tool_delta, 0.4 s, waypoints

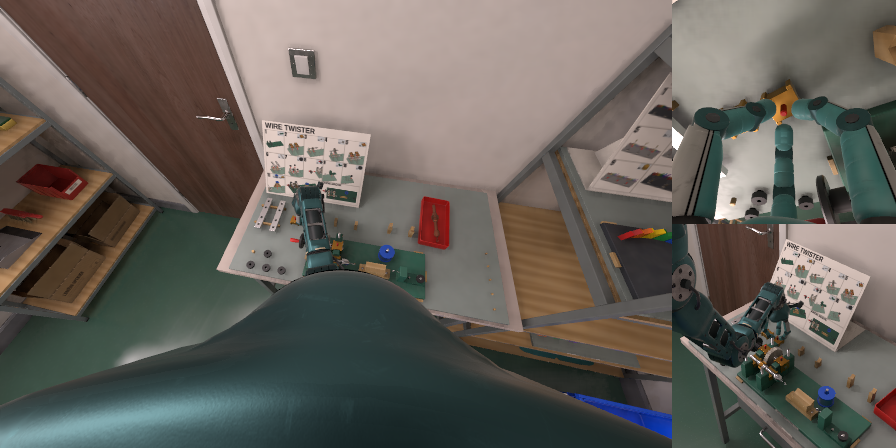R -110 770 466, 0 100 0, 43 0 -90, 18, tips 0 -18 153, 15 9 152, -15 9 153. Base. Camera 824, 0 87 50, 100 0 0

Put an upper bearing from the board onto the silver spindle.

R501501511500500500499t500500500i499500500m501500500 B500500500
